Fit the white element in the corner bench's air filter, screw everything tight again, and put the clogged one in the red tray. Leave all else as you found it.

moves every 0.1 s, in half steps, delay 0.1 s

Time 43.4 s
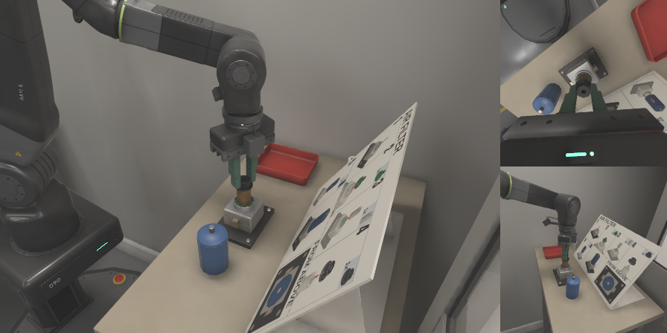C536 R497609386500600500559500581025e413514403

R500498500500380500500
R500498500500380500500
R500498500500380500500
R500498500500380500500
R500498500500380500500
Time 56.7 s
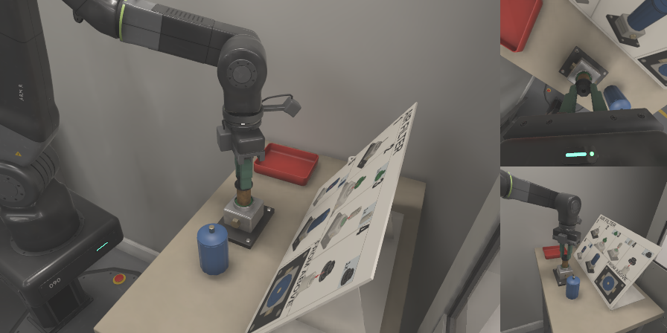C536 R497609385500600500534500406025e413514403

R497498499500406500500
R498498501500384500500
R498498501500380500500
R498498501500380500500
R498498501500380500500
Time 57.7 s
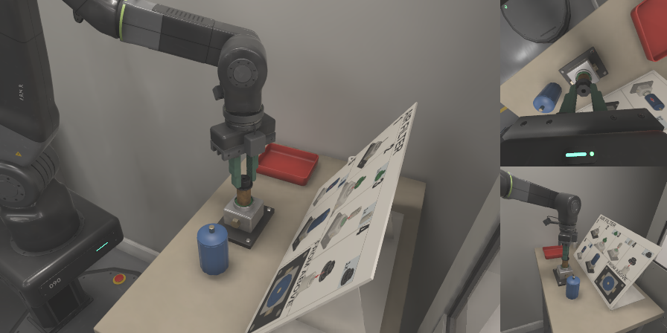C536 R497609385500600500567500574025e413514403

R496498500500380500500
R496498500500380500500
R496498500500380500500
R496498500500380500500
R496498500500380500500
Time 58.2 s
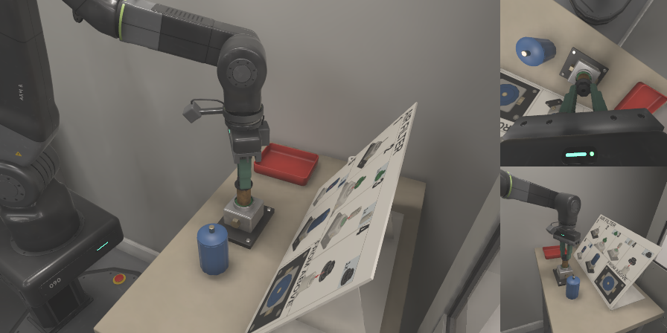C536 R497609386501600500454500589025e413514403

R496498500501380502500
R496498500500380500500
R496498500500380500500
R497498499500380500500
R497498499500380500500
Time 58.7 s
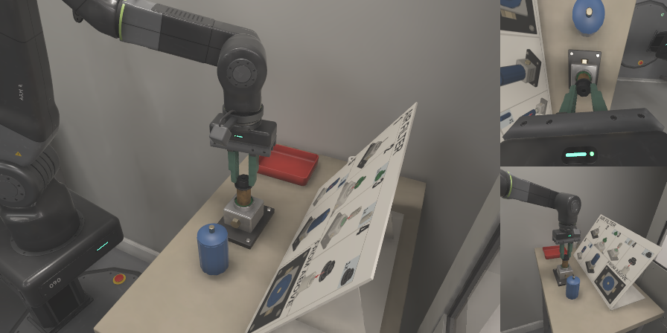C536 R497609386500600500400500509025e413514403

R497498499500380500500
R497498499500380500500
R497498499500380500500
R497498499500380500500
R497498499500388500516
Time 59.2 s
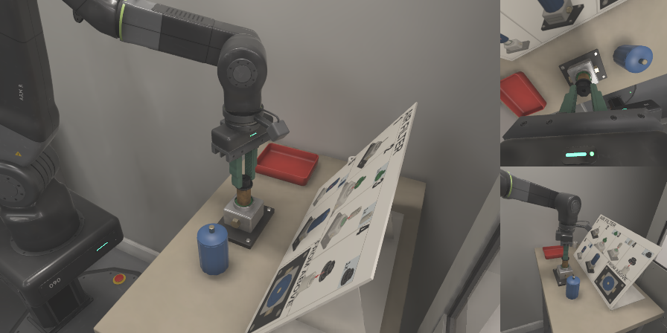C536 R497609386500600500456500410025e413514403

R497498499500428500500
hold
hold
hold
hold
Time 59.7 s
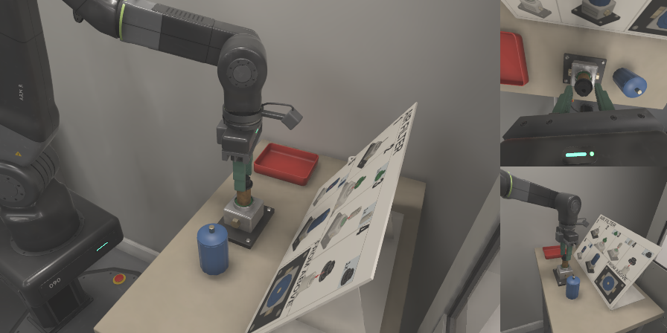C536 R497608386500600500476500403041e413514403

R498500501500508500500
R498500501500544500500
R497500499500586500500
R497498499500606500500
R497498499500610500500
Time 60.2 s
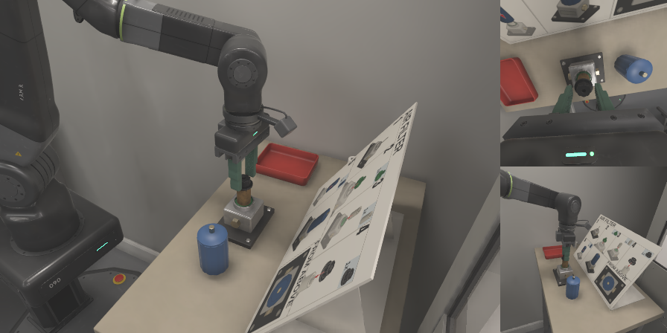C536 R497609386500600500431500428041e413514403

R498498501500610500500
R497498499500610500500
R499498498500610500500
R499500498498610501500
R498500501498610501500
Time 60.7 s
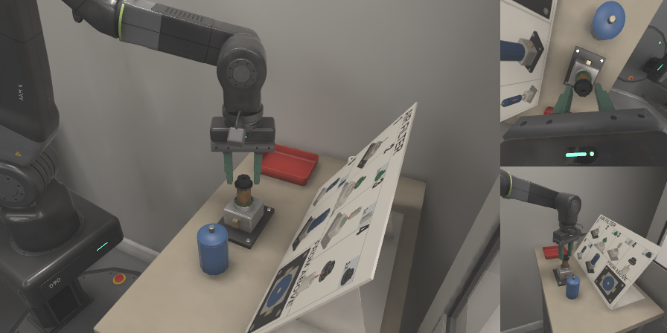C536 R497609385500600500405500530041e413514403

R498498501500610500500
R497498499499612498500
R497498499500612500500
R498498501500610500500
R499500498500610500500
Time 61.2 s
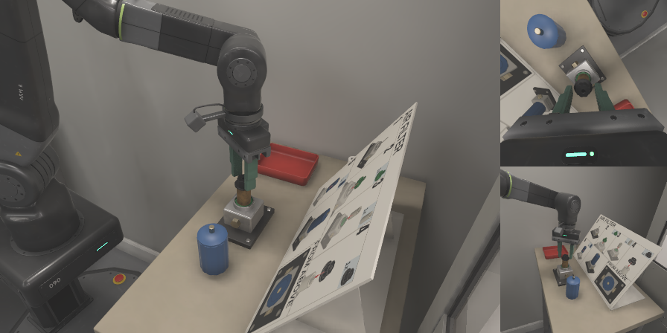C536 R497608386500600500476500597041e413514403

R497500499500610500500
R497498499500610500500
R497498499500610500500
R497498499500602500500
R498500501500566500500
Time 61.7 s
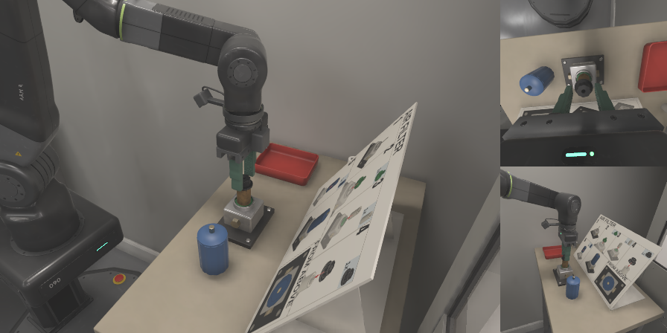C536 R497609385500600500561500579041e413514403

hold
hold
R497498499
R497498499499500498460
hold
hold
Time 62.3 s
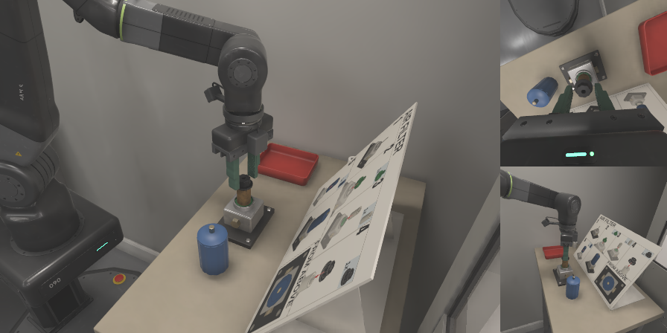C536 R497609386500600499569500572041e413514403

hold
hold
hold
R497498499500492500500
R497498499500454500500
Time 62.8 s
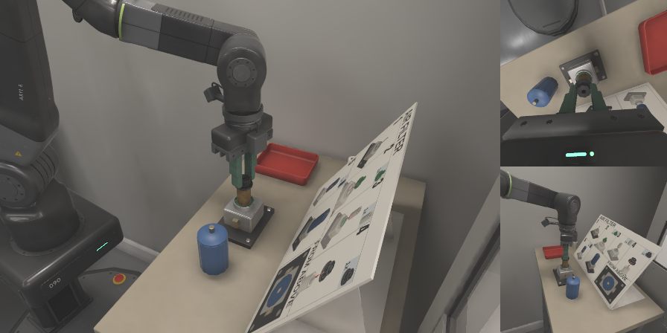C536 R497609386500600499568500574025e413514403

R497498499500412500500
R499498498500390500500
R499498498500386500500
R500498500500386500500
R498496501500388500500
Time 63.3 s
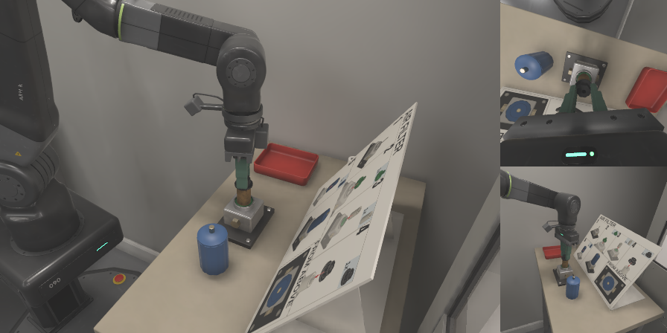C536 R497609385500600500480500598025e413514403

R498496501500388500500
R498496501500386500500
R498496501500386500500
R498496501500386500500
R498496501500386500500
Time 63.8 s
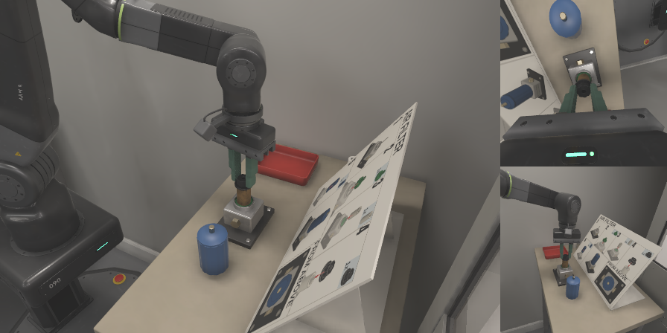C536 R497608385500600500405500532025e413514403

R498496501500386500500
R497494502500390500500
R498494501500394500500
R498494501500396500500
R497494499500396500500
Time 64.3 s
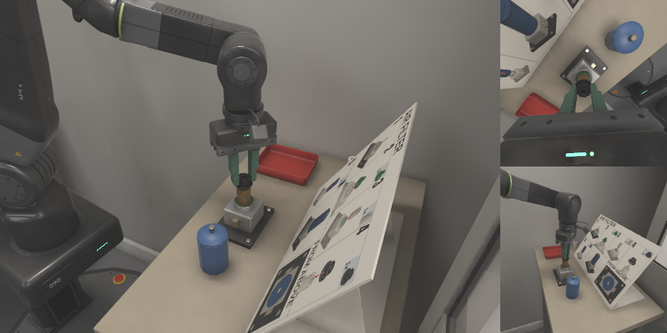C536 R497608386500600500422500438025e413514403

R496494500500396500500
R497494499500402500500
R497496499500438500500
hold
R497500499500496500500
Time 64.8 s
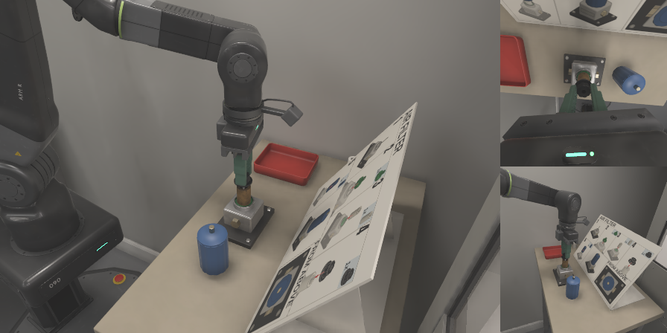C536 R497607386500600500476500403025e412514403

hold
hold
R501480506500514500500
R507464517500530500500
R519472542500554500500
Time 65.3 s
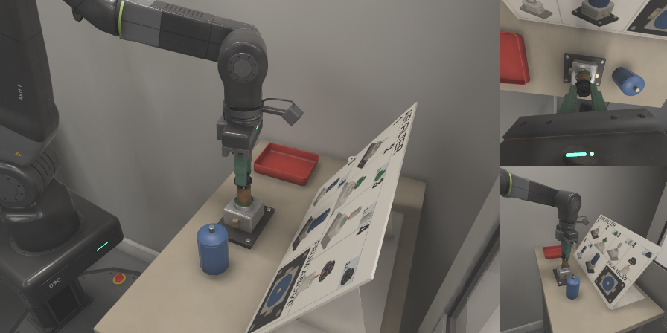C536 R497604386500600500470500404025e412514403

R530498566500576500500
R535532574500590500500
R534558568499594498500
R527576556502596499500
R521584546502596499500
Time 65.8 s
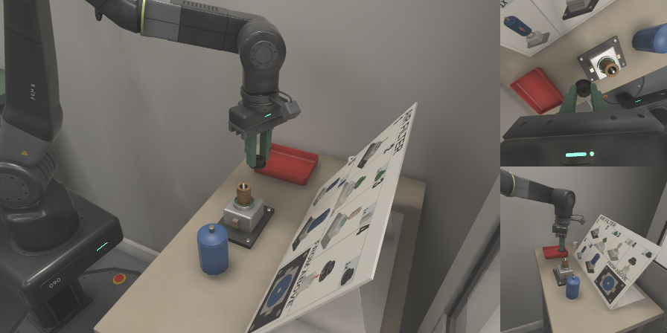C536 R506611403499600499414499449025e421518409

R515586535502590499500
R510580526499580498500
R503564514499556498500
R499548503500530500500
R496532497
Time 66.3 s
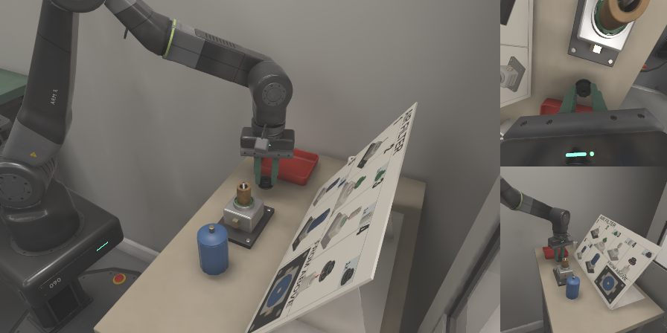C536 R509631410500600500401500515025e431523413

R497520499
R498508501
hold
hold
R497500499500500500522
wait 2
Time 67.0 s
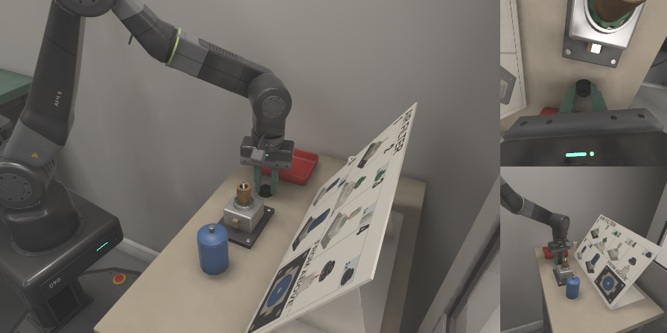C536 R509635410500600500402500517025e433524413

hold
hold
hold
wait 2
R499476498501504497500
R498452497500512496505
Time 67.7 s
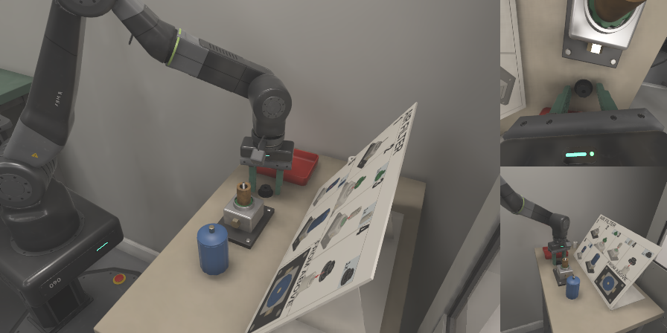C536 R509632410501600500402501519047e432524413

R491434489500534491500
R482430480501558486500
R477428472504572482500
R473428465505576481500
R471430461507578480500
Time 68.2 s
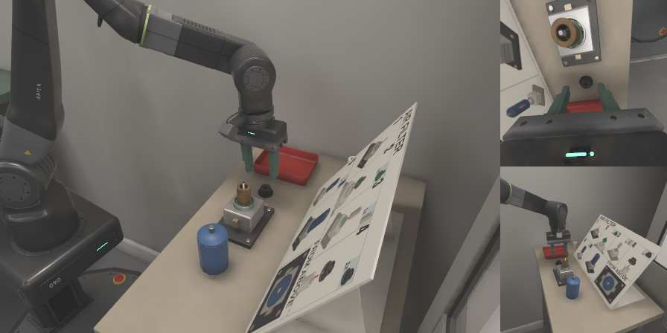C536 R504614403515599498429512570052e415515409

R467436457509578479500
R463446450513576479500
R462458444517576477500
R466488439520576478500
R475520443521570479500
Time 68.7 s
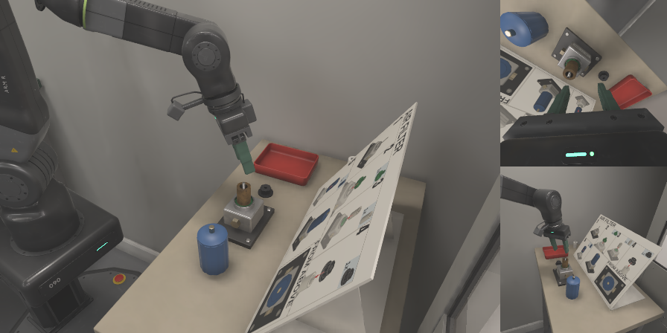C536 R496604391531595496487508599052e395509404

R495546462515552485500
R511558482509532491500
R518554495504514495500
R512538498
R504518500
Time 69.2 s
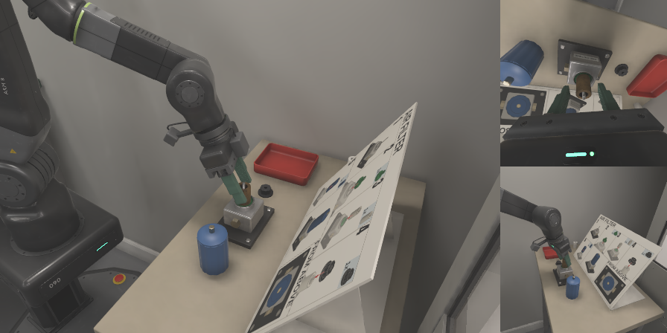C536 R498617385537593494515500599052e401511404

R500506500
hold
hold
R499498498500500500471
hold
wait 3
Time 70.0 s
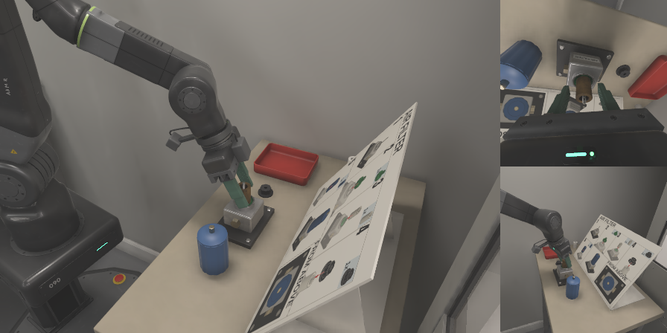C536 R498618385538593494515500599031e401511404

hold
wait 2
R498498501500500500495
R498494501
R498472501
R500444500500498500500
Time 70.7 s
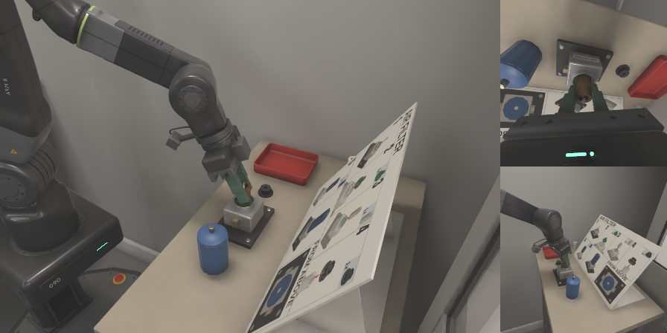C536 R498614385538593494515500599027e400511404

R499414503501492502500
R503396510499484503500
R517400539499474503500
R536422572500464504500
R549468596500458504500
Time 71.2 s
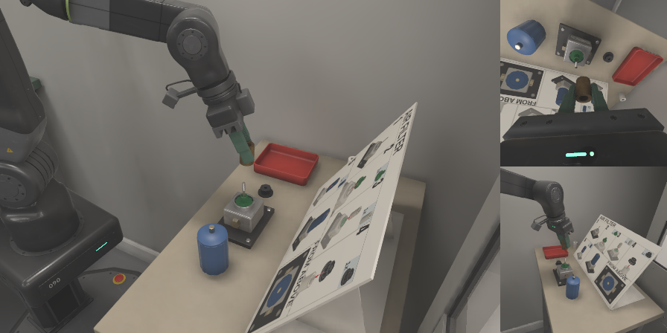C536 R503591396535594502492501600027e394509404

R555508607499456503500
R556538608501458502500
R554554605503458501500
R549570599503458498500
R544580590504458495500
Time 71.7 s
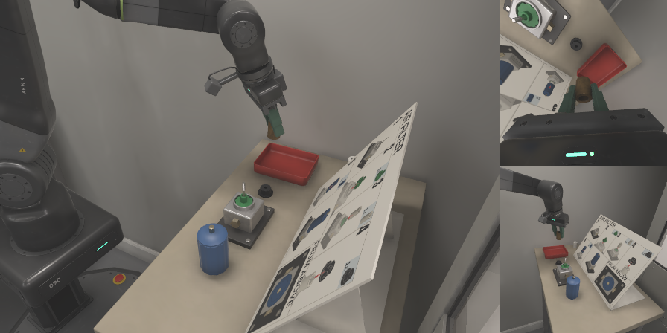C536 R518604424531594516455500589027e411514411

R537586578504460495500
R530586561503464496500
R518572536503472496500
R507554517503482496500
R500528504501492497500
